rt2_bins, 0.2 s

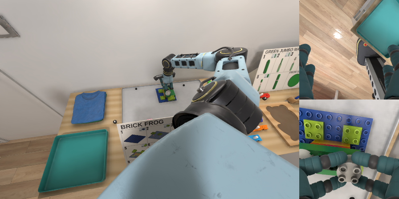R 382 -535 49, 0 0 -100, 87 -50 0, 4, tips 19 -10 106, 19 10 106, -19 10 106, -19 -11 105. L 455 343 369, 0 0 -100, 0 -100 0, 112, tips 19 66 131, 19 -66 131, -19 -66 131, -19 66 131. Base. Head -48 55. Camera 99 -52 677, 38 -43 -82, -74 -67 0

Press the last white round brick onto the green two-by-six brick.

0 129 128 130 128 128 128 255 128 127 128 128 131 129 128 131 129 128 126 129 128 127 128 128 128 128 0 128 128 128 128 128 128 128 128 128 128 128 128 128 128 128 128 128
